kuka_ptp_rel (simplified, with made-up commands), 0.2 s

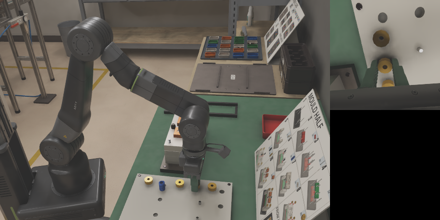R joints 22 33 85 0 62 0, 488 -243 15, 0 0 -100, -37 -93 0, 25. Torso joints 354. Camera 349 -964 742, 7 85 -53, 99 -13 -7

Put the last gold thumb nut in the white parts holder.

GRIP(40.4)
